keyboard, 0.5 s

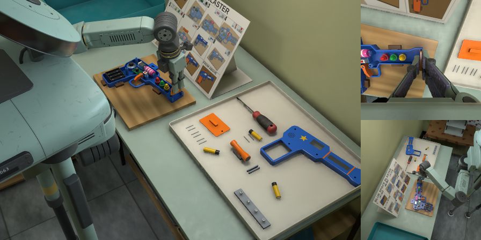R -36 926 1089, 10 99 10, 66 1 -75, 3. Base. Camera 1004, -2 71 71, 100 3 0

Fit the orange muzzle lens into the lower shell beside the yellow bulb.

> a1 f2 s1 i4 l4 x3
